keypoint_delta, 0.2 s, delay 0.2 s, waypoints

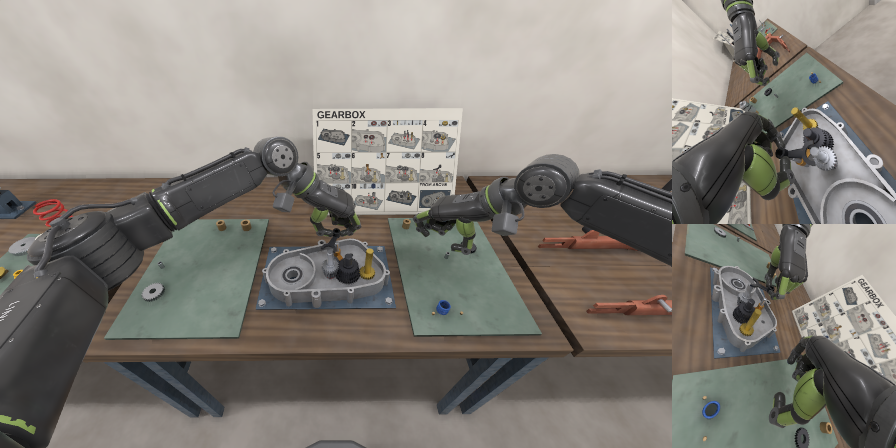R 216 417 384, 0 100 0, -77 0 64, 30, tips 15 16 107, 16 78 107, 6 43 74, -10 40 66, -21 39 59. L 2 431 420, 2 100 0, -100 2 -6, 5, tips 17 -32 107, 18 -60 108, 6 -45 63, -10 -43 56, -22 -42 51. Base. Head 0 43. Camera 536, 0 68 73, 100 0 0

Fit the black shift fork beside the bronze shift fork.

R500500500503500497497500504t500500500i501500500m500501499r500500500l500500500 L500514502505499495495500496t500496498i501507496m500500501r500500500l500500500 B500501500 E501500
